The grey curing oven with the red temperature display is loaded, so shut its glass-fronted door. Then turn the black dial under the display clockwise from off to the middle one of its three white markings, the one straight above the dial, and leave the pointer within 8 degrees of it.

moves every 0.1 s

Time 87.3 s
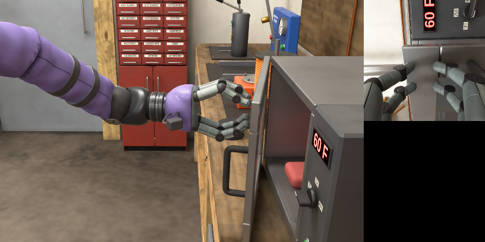C522 R531568430599500488500600500026t518479647i518521646m482521646r482479646e424526381

R516499494500497500500i500501501
R517499496500497500500i500501500
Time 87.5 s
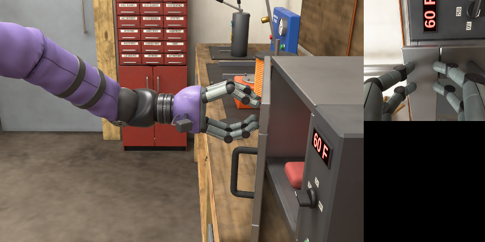C522 R536568429600500491500600500027t518479647i518521646m482521646r482479646e426526380

R517499496500497500500
R517500496500497500500
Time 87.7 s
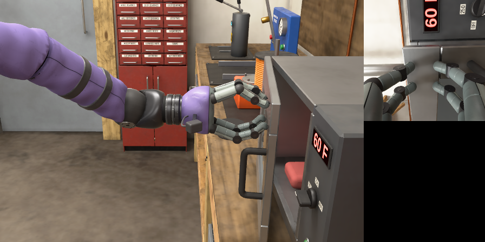C522 R539568428600500493500600500027t518479647i518522647m482521646r482479646e428526380

R516500496500497500500
R515500497500497500500
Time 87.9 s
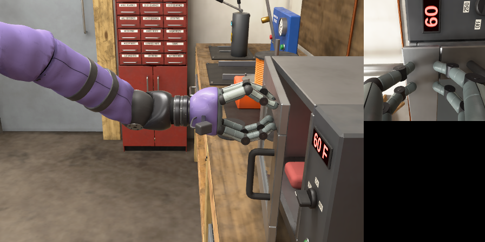C522 R543568427600500495500600500027t518479647i518522646m482521646r482479646e429527379

R514499497500498500500
R512499497500498500500
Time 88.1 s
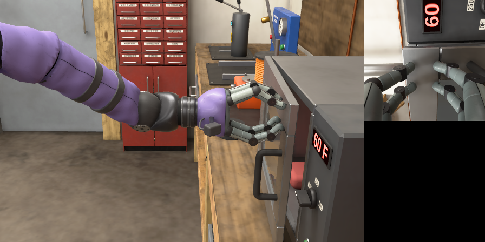C522 R546568427600500497500600500027t518479647i518522646m482521646r482479646e431528379

R510500497500498500500
R508500498500498500500
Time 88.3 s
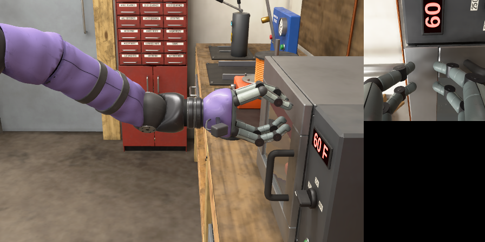C522 R549568426600500498500600500027t518479647i518522646m482521646r482479646e432528378

R506500500
R505499500
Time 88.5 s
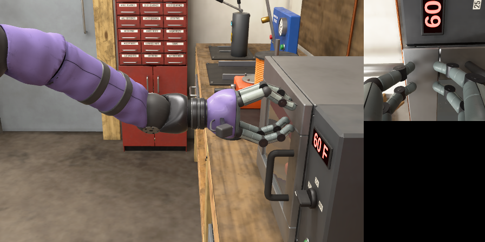C522 R550568426600500499500600500027t518479647i518522646m482521646r482479646e433528378

R504499500
R503500500
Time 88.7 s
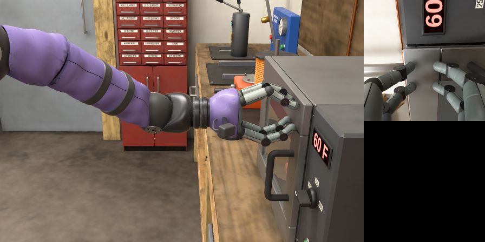C522 R551568426600500500500600500027t518479647i518522646m482521646r482479646e433529378

R502500500
hold
Ri500500501
hold
Ri500499501m500501501
R501500500
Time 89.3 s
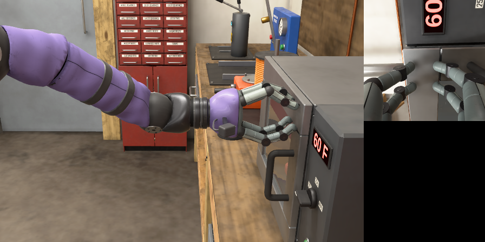C522 R551568426600500499500600500027t518479647i518522646m482521646r482479646e433529378

R500500500m500501500
R496500498
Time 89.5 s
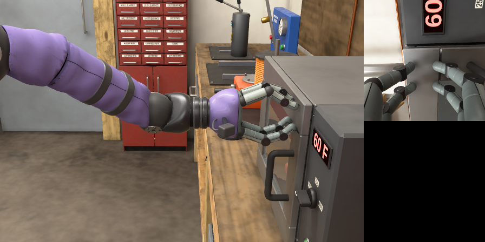C522 R551568426600500499500600500026t518479647i518521647m482521647r482479646e433529378

R491499496
R487499493
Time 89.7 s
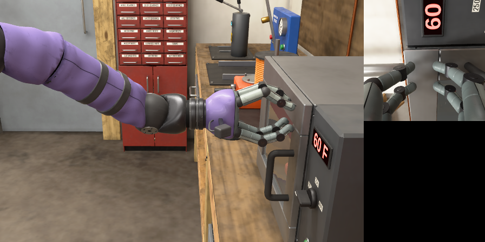C522 R549568425600500500500600500026t518479647i518521647m482522646r482479646e432527377

R484502490i500500499
R484507485
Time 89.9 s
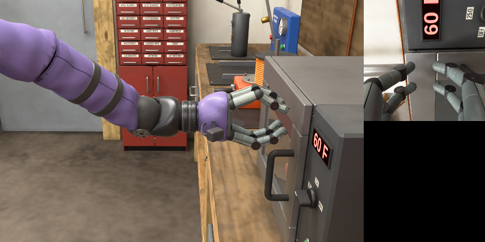C522 R545569422600500500500600500026t518479647i518521647m482522646r482479646e430525376

R485509480
R487512477i500501500
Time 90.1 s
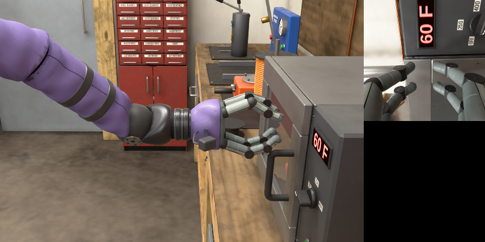C522 R542571417600500500500600500026t518479647i518521646m482522646r482479646e428523374

R490515475
R494518474
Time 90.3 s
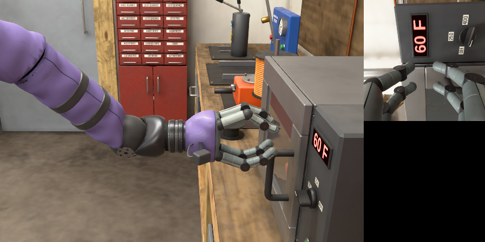C522 R540575412600500500500600500027t518479647i518521646m482522646r482479646e428521372

R498520475
R501522477
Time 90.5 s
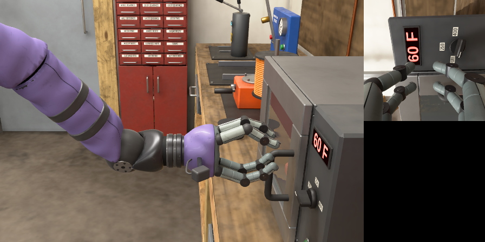C522 R539580406600500500500600500027t518479647i518521646m482522646r482479646e429521371

R503524479
R505523483
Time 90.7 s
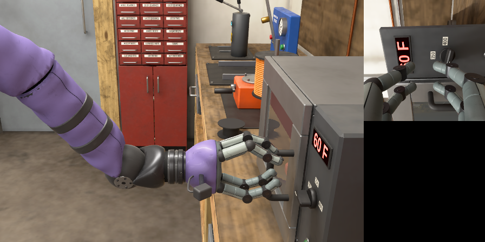C522 R540585402600500500500600500027t518479647i518521646m482522646r482479646e431522372

R507523488
R508520493
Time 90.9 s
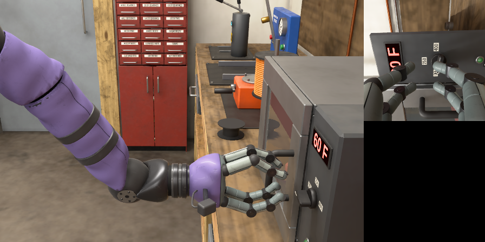C522 R542590399600500500500600500027t518479647i518521646m482522646r482479646e434525373

R507517497
R505511499
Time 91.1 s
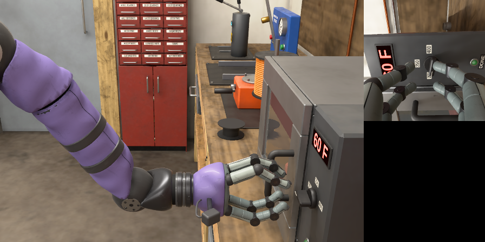C522 R543593399600500500500600500027t518479647i518521646m482522646r482479646e436527374

R503507500
R502504500
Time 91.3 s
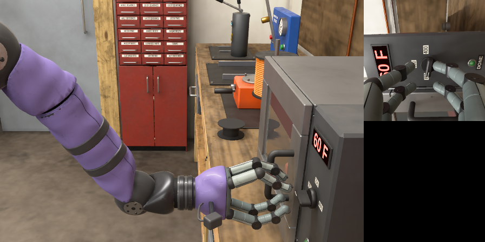C522 R544595399600500500500600500027t518479647i518521646m482522646r482479646e437529375

hold
hold
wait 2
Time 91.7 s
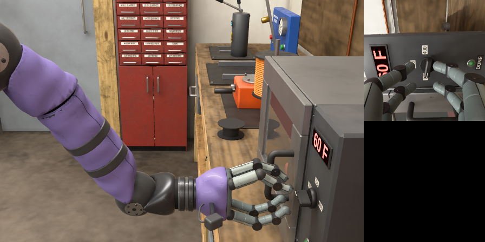C522 R544595399600500500500600500027t518479647i518521646m482522646r482479646e438529375

R501500500501500500500
R503500500502500500500
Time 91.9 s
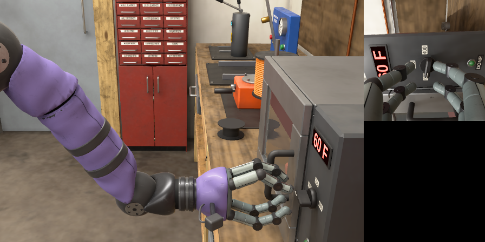C522 R545595399600500500500600501027t518479647i518521646m482522646r482479646e438529375

R506501500504500500500
R508502500505500500500
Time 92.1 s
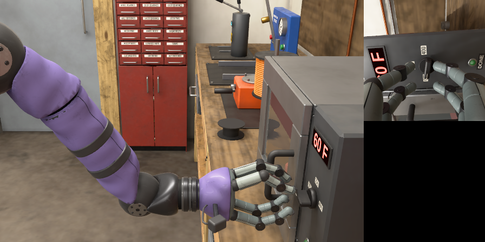C522 R546596399600500500500600504027t518479647i518521646m482522646r482479646e439530375

R509502499506500500500
R510501499506500500500
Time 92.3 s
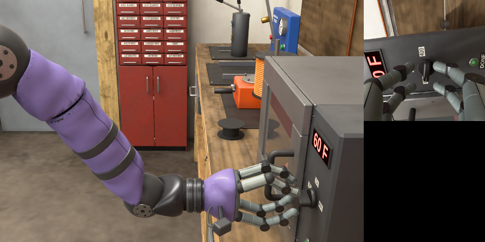C522 R549596399600500499500600509027t518479647i518521646m482522646r482479646e440531375

R510502500505500500500
R508502500505500500500
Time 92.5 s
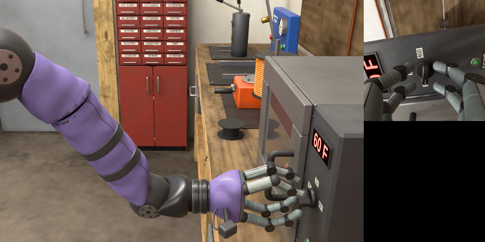C522 R551597399600500499500599513027t518479647i518521646m482522646r482479646e442532374

R506501500504500500500
R503500500503500500500
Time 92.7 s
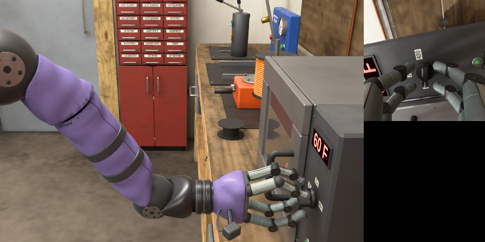C522 R552597399600500499500599516027t518479647i518521646m482522646r482479646e443532374

R501500500
hold
hold
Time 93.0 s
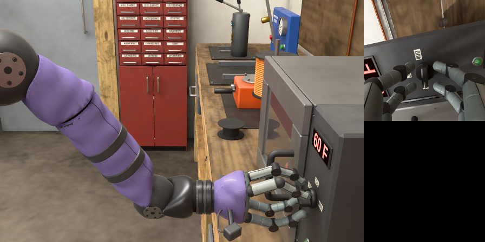C522 R552597399600500499500599517027t518479647i518521646m482522646r482479646e443533374

Rt500505500i500495500m500495500r500504500
hold
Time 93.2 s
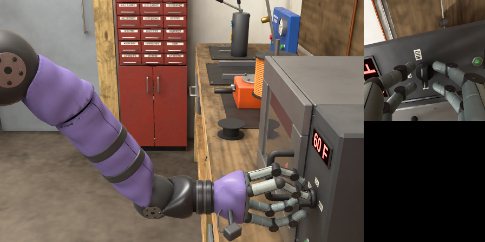C522 R552597399600500499500599517023t518481647i518520647m482520646r482480646e443533374

Rt500505500r500505500
Rt500505500i500495500m500495500r500505500
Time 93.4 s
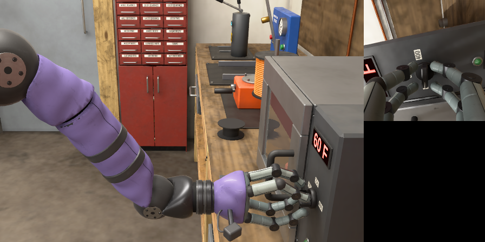C522 R552597399600500499500599517018t518483647i518517646m482518646r482482646e443533374

Rt500505500i500495500m500495500r500505500
Rt500505500i500495500m500495500r500505500
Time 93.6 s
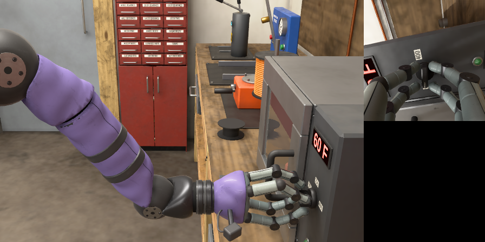C522 R552597399600500499500599517010t518487647i518514647m482514647r482486646e443533374

Rt500505500i500495500m500495500r500505500
Rt500505500i500495500m500495500r500505500
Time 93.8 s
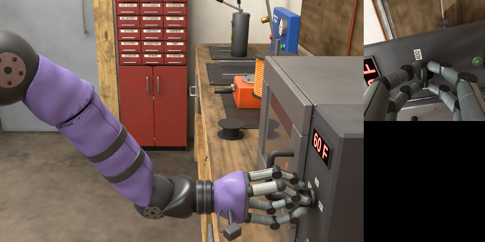C522 R552597399600500499500599517007t518489647i518512647m482512647r482488647e443533374

Rt500500499i500500499m500498500r500505500
Rt500504498i500494498m500495498r500504498
Rt500509495i500487494m500488494r500511494
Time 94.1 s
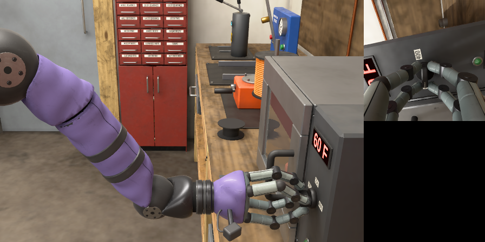C522 R552597399600500499500599517007t518489647i518512647m482512647r482489647e443533374

Rt500514494i500480491m500481491r500518491
Rt500512494i500482492m500483492r500516492
Rt500510496i500486494m500487494r500512494
hold
Rr500512495
hold
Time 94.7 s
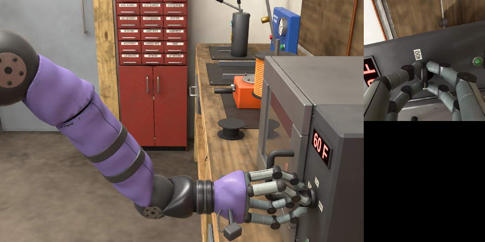C522 R552597399600500499500599517005t518490646i518511646m482511646r482490646e443533374

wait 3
R499499500
hold
hold
R499499500501499500500
R499499499503499500500
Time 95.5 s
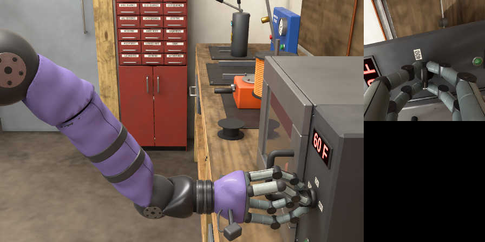C522 R552597399600500500500599517005t519490646i518511646m482511646r482490646e443532374

R499499499506500500500
R499499500509500500500i500485494m500486494r500513494
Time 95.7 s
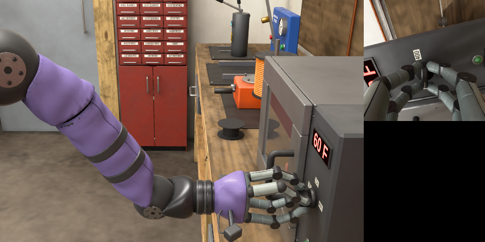C522 R552597399600500500500598521005t519490646i518511646m482511646r482490646e443532373

R499499499512500500500t500512495i500483493m500484493r500515493
R499499499515500500500t500510496i500485494m500486494r500513494
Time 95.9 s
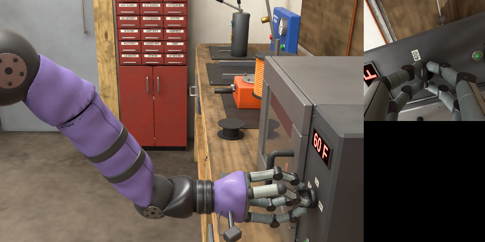C522 R552597399600500500500595530005t519490646i518511646m482511646r482490646e444532373

R499499499517500500500i500485493
R499499499517500499500t500511495i500483492m500484493r500515493
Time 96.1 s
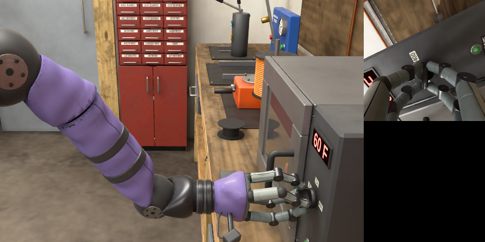C522 R552597399600500500500591542005t519490646i518511647m482511646r482490646e445532371

R499499499517500499500t500513494i500481491m500482491r500517492
R499499499518500500500i500480490m500481490r500518491
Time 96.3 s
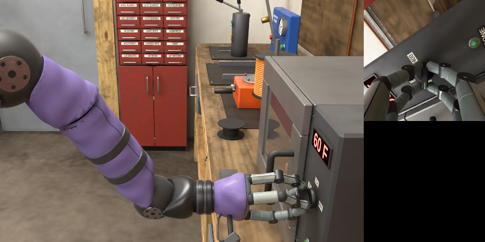C522 R552597399600500499501584554005t519490646i518511646m482511646r482490646e445532371

R499499499518500500500m500481491
R499499499518500500500
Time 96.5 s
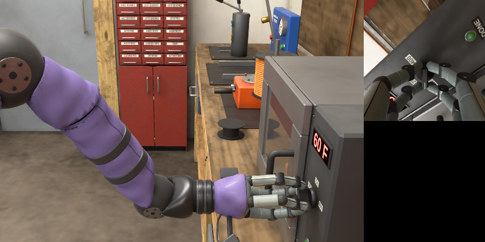C522 R552597399600500499501576565004t519491646i518511646m482511646r482491646e446532369

R499499499518500500500
R499499499518500499500
